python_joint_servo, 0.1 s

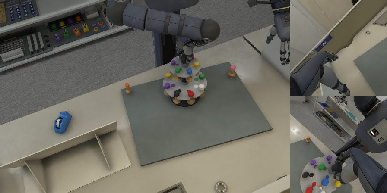R joints 100 12 -103 78 130 -109 -131, 446 -58 250, -2 -2 -100, -95 -32 2, 24, tips 15 26 124, 24 64 125, 6 65 125, -10 43 56, -22 42 51. L joints 62 46 -39 109 51 -97 41, 570 250 302, 0 0 -100, -100 0 0, 96, tips 15 12 123, 21 -106 124, 4 -106 125, -13 -107 122, -28 -104 102. Torso joints 680. Camera 1249 -313 1045, -63 6 -77, 21 97 -10
right.servo_j([1.748, 0.212, -1.798, 1.368, 2.262, -1.895, -2.295])
right.gripper.move(0.024)
right.move_thumb(0.015, 0.026, 0.124)
right.move_index(0.024, 0.064, 0.125)
right.move_middle(0.006, 0.065, 0.125)
right.move_ring(-0.010, 0.043, 0.056)
right.move_little(-0.022, 0.042, 0.051)
left.servo_j([1.075, 0.811, -0.684, 1.906, 0.894, -1.690, 0.714])
left.gripper.move(0.096)
left.move_thumb(0.015, 0.012, 0.123)
left.move_index(0.021, -0.106, 0.124)
left.move_middle(0.004, -0.106, 0.125)
left.move_ring(-0.013, -0.107, 0.122)
left.move_little(-0.028, -0.104, 0.102)
torso.move(0.680)

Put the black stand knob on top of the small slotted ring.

right.servo_j([1.738, 0.211, -1.800, 1.367, 2.253, -1.888, -2.297])
right.gripper.move(0.009)
right.move_thumb(0.015, 0.045, 0.119)
right.move_index(0.023, 0.053, 0.122)
right.move_middle(0.006, 0.056, 0.121)
right.move_ring(-0.011, 0.043, 0.056)
right.move_little(-0.021, 0.042, 0.051)
